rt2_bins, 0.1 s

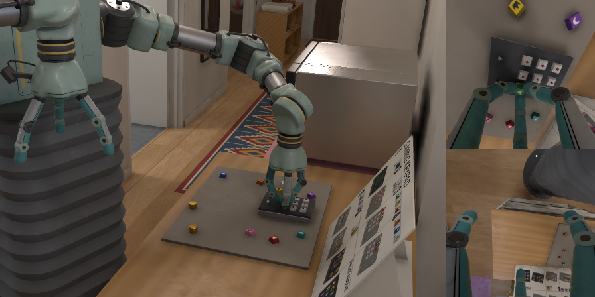R 353 -145 319, 0 0 -100, 0 100 0, 142, tips 0 -82 147, 71 41 147, -71 41 147. L 472 389 50, 0 0 -100, 37 93 0, 13, tips 0 14 146, 13 -8 146, -12 -7 146. Base. Camera 1136 -648 690, -59 71 -38, 76 65 4

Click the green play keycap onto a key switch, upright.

0 128 128 128 128 128 128 0 128 128 128 128 128 128 128 128 128 128 128 129 128 128 128 254 128 131 129 131 126 130 125 126 130 128 128 128
